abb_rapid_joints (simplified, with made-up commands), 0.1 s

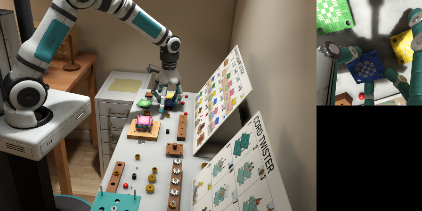R joints -50 28 99 0 52 28, 411 424 31, 1 0 -100, 93 38 1, 54, tips 0 -33 147, 90 -29 145, 20 28 146, -23 31 147, -100 -33 140. Torso joints 540. Base. Camera 748 -686 658, -28 82 -49, 94 34 3
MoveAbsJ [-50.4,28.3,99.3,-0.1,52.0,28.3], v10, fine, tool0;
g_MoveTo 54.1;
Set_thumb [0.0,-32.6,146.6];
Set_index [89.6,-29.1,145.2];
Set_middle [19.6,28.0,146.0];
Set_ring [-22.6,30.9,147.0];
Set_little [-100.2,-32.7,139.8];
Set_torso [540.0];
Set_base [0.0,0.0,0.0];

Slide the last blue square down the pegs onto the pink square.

MoveAbsJ [-50.3,27.1,98.9,-0.1,53.5,28.3], v80, fine, tool0;
g_MoveTo 39.1;
Set_thumb [0.0,-24.8,144.5];
Set_index [89.4,-29.2,145.3];
Set_middle [17.3,25.7,145.0];
Set_ring [-18.0,22.3,144.0];
Set_little [-100.0,-32.6,140.2];
